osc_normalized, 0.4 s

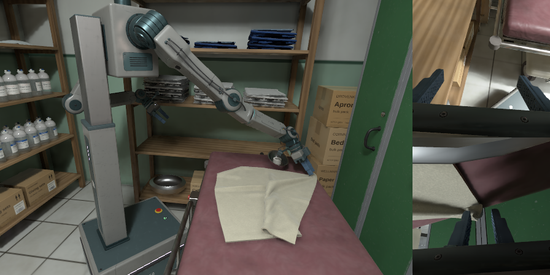R 675 -652 703, 21 -61 -76, 94 33 0, 30. L 313 145 840, 57 -45 -69, -62 -78 0, 110. Camera -334 -1102 1199, 59 74 -33, 79 -61 2

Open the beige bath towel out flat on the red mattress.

[-0.258, -0.056, 0.255, 0.135, 0.029, -0.020, 0.46, 0.000, 0.000, 0.000, 0.000, 0.000, 0.000, -1.00]
